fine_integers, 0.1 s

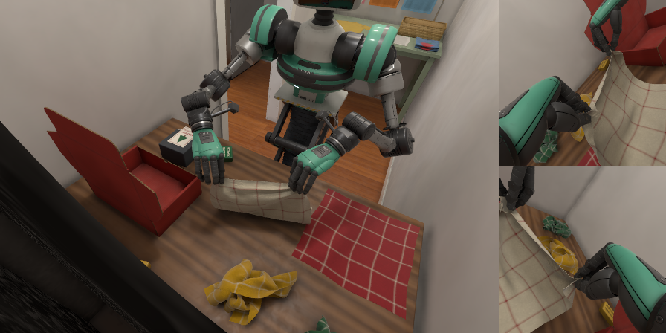R 649 -27 186, 23 26 -94, 61 71 35, 0, tips 14 41 124, 22 52 126, 4 49 124, -13 47 122, -28 49 109. L 555 159 187, 31 -17 -94, -82 45 -35, 0, tips 14 -39 125, 22 -51 126, 4 -50 127, -12 -47 122, -28 -49 109. Base. Camera 1014 267 694, -63 -34 -70, -51 86 4
64882,-2660,18610,10324,27920,5016,0,1432,4114,12415,2178,5194,12616,441,4920,12429,-1264,4717,12173,-2795,4947,10874,55461,15871,18748,-14914,25141,-4573,0,1405,-3889,12531,2185,-5073,12575,374,-5045,12651,-1233,-4679,12207,-2784,-4916,10938,0,0,0

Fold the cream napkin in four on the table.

66291,-1965,17370,10859,27556,4986,0,1596,5132,12085,2054,4354,12329,393,4853,12400,-1254,4768,12165,-2788,4944,10875,56844,16605,17505,-15087,24976,-4433,7,1592,-5251,12101,2038,-4171,12307,422,-4624,12439,-1231,-4664,12200,-2782,-4911,10938,3,1,0
